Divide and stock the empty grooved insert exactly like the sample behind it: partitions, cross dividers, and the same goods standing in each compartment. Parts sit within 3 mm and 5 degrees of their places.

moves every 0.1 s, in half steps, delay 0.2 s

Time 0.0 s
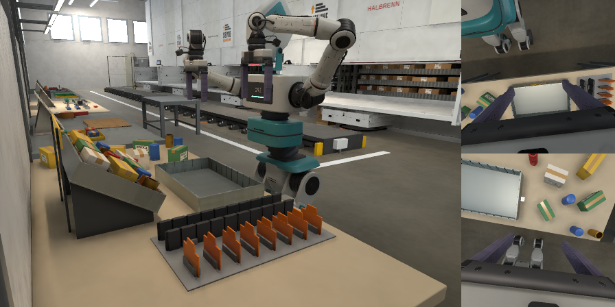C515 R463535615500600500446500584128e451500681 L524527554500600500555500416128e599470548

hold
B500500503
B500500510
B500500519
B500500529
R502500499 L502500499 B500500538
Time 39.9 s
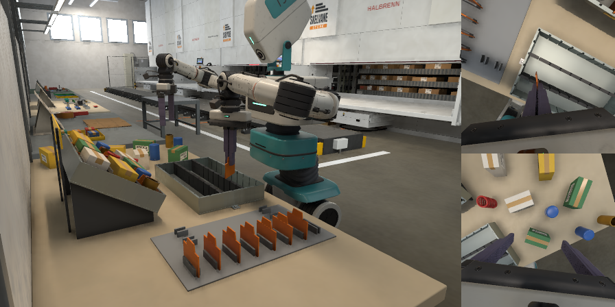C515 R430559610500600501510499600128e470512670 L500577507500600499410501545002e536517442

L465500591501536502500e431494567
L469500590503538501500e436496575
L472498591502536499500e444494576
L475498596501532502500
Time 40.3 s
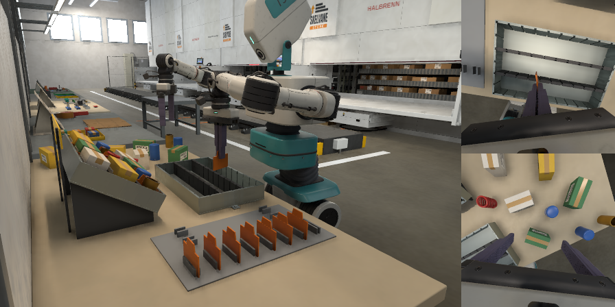C515 R430560610500600501510499600128e470512670 L492577527500600499426500568002e518515458

L479500598501528502500
L486510582501516502500
L491518557501506502500
L495520529
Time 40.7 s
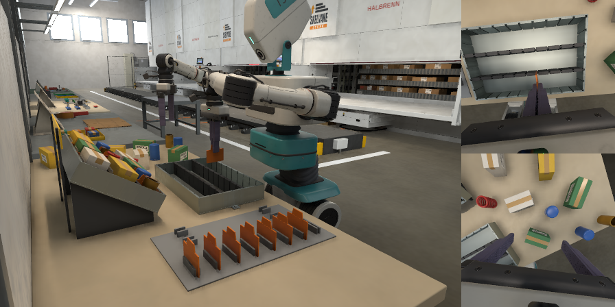C515 R430559610500600501510499600128e470512670 L486576548500600499446501584002e506514477

L498518508
L500512500
L499506498
hold
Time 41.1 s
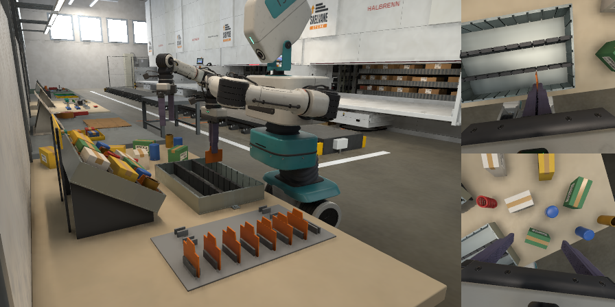C515 R430559610500600500510500600128e470512670 L485580556500600499448500585002e503516484

hold
hold
L500504500502502499500
L499508498
L499512498
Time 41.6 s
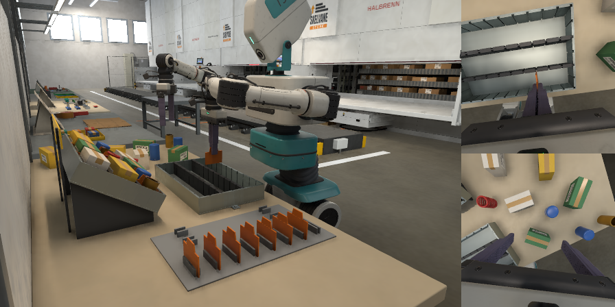C515 R430559610500600500510500600128e470512670 L485581556500600500448500585002e503517483

L500520500
L500534500
L500544500
L500536500
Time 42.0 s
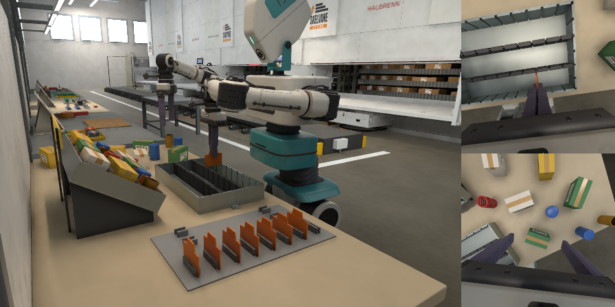C515 R430559610500600500510500600128e470512670 L485584556500600500449500586002e503519483

L500526500
L500522500
L500520500
L500514500
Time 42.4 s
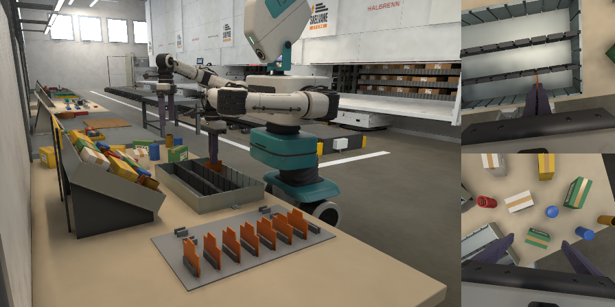C515 R430559610500600500510500600128e470512670 L485592556500600500449500586002e502523483

L500506500
L500502500
hold
hold
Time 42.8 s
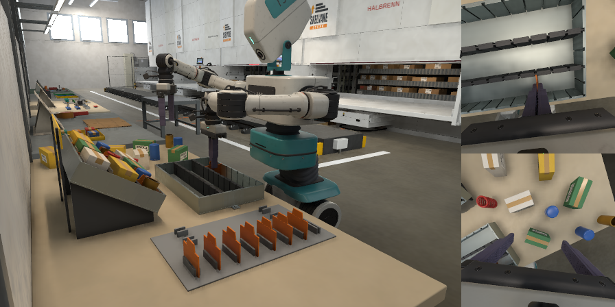C515 R430559610500600500510500600128e470512670 L485595556500600500449500586002e502525483

L500502500500500500522
hold
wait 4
L500490500e500488500
L500474500e502476499
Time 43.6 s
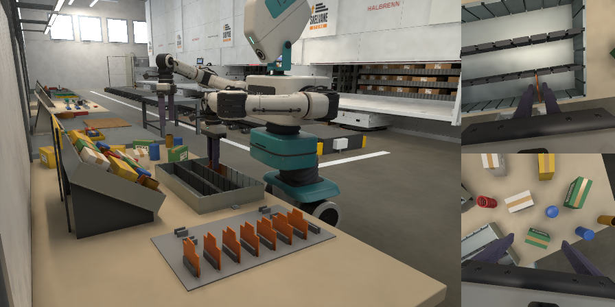C515 R430559610500600500510500600128e470512670 L485595556500600500449500586024e502525483

L504452491500498500500e505474492
L508426476500496500500e512464478
L515426453500490500500
L525450427500480500500
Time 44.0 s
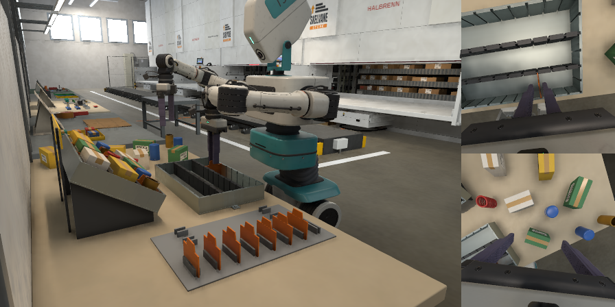C515 R430559610500600500510500600128e470512670 L485587555500600500448500585024e503521482

L530474413499470498500
L535492409499464498500
L537500408499462498500
L538502410499462498500e568498420
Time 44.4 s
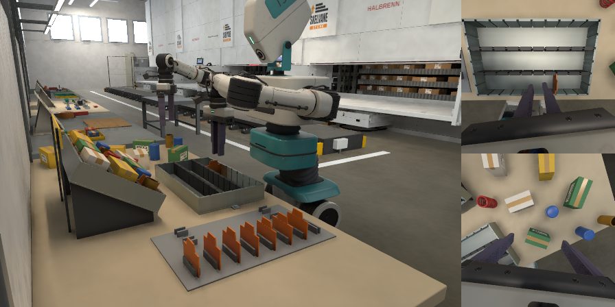C515 R430559610500600500510500600128e470512670 L491577539499600501434499575024e510516468

L539500412499462498500
L541500411499462498500
L541500411499464498500
L542500412499464498500
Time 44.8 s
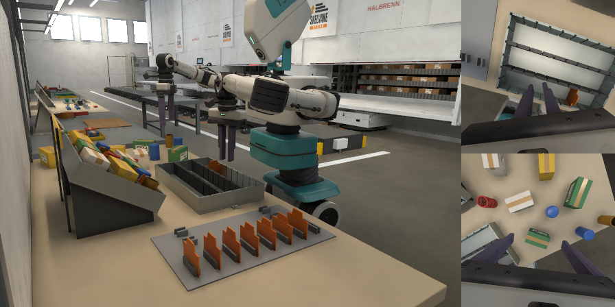C515 R430559610500600500510500600128e470512670 L500577516499600501413499549024e530516447

L543500414499462498500
L544500413499462498500
L544500413499464498500e611506466
L545502415499464498500e613504476
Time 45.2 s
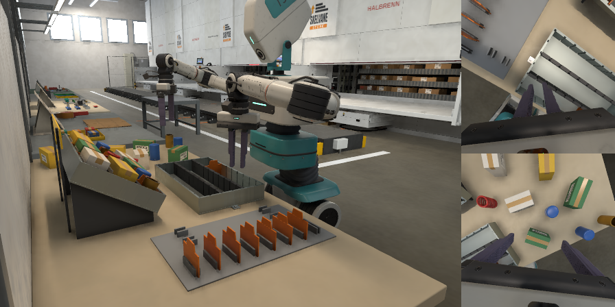C515 R430559610500600500510500600128e470512670 L508577499499600501403499526024e546518437

L545500415497462499500
L548500415497462499500
L548500415499464498500
L549500417499464498500
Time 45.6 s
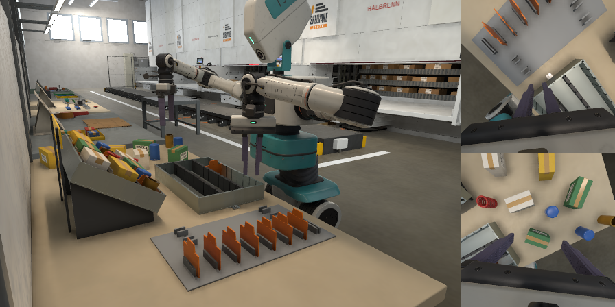C515 R430559610500600500510500600128e470512670 L518577480499600500400499498024e572520431

L551500416499462498500
L552500418499462498500
L555500418499466498500
L555500415497468499500
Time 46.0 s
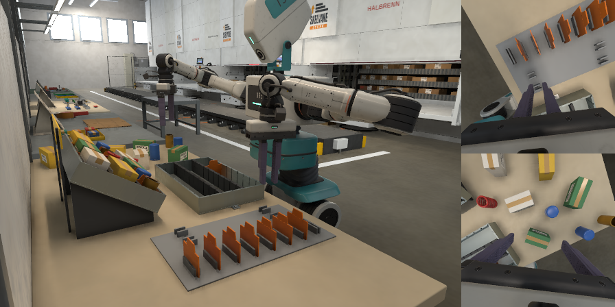C515 R430559610500600500510500600128e470512670 L530578461500600501405500469024e596525433

L554504421497474499500
L547514435499486498500
L530520457
L513520483
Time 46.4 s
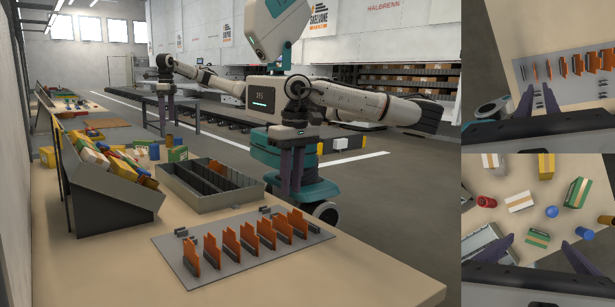C515 R430559610500600500510500600128e470512670 L542578444500600500414500449024e614528441

L502516496498500501500
L498510501
hold
hold
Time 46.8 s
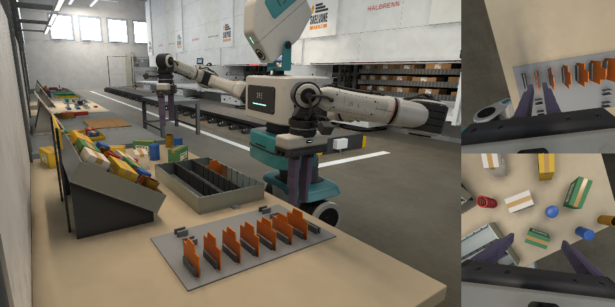C515 R430559610500600500510500600128e470512670 L544582440500600500414500449024e618528443

hold
L500512500
Re500498500 L503528501e505506504
L503544501500498500500e506508506
L503552501
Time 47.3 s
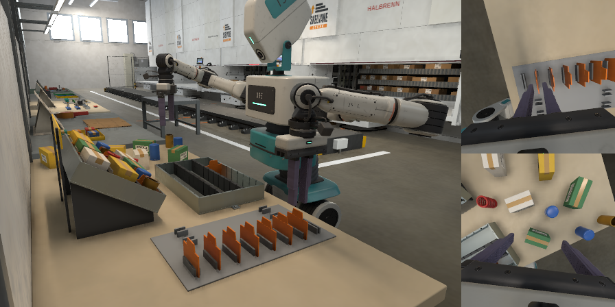C515 R430559610500600500510500600128e470512670 L544584440500600500414500449024e619528444

L503544501
L500526500
L500512500
hold
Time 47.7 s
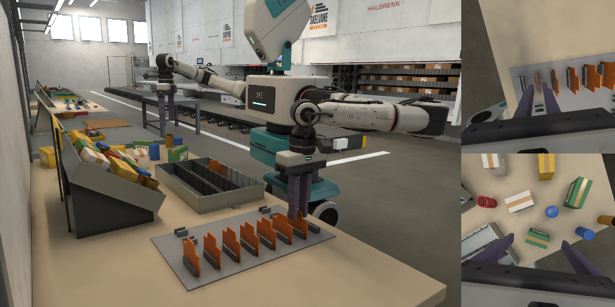C515 R430559610500600500510500600128e470512670 L545593440500600500414500448024e620529445

hold
L500500500500500500476
hold
hold
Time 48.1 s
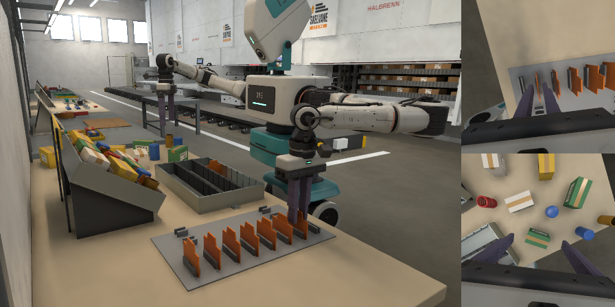C515 R430559610500600500510500600128e470512670 L545595440500600500414500448024e620529445

hold
L500498500
L500484500
L498466501
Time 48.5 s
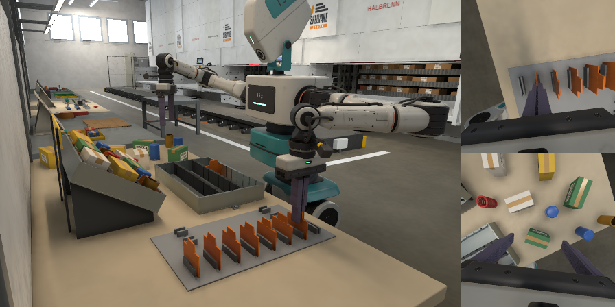C515 R430559610500600500510500600128e470512670 L545595440500600500415500448002e620529445

L496444505
L491430513500502500500
L474438533499514498500
L459454554501526497500
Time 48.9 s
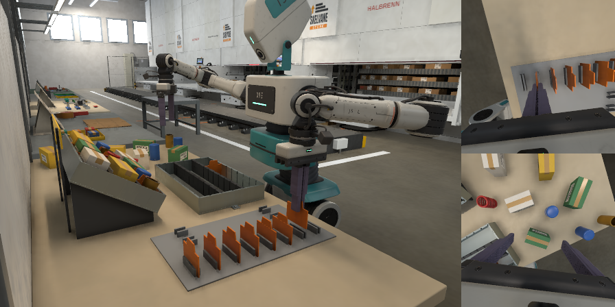C515 R430559610500600500510500600128e470512670 L544584442499600500414499449002e619528444

L454476562502532499500
L457492563500536500500
L460500563501538502500
L460500563503536501500
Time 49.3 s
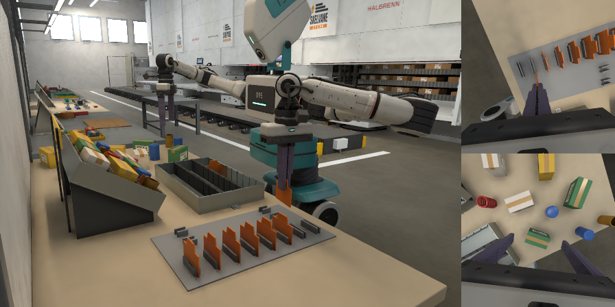C515 R430560610500600501510499600128e470511670 L536577453500600499406500466002e609527438

L460500563502536499500
L462500564500538500500
L463498566501538502500e424484489
L463498566501536502500e424480491
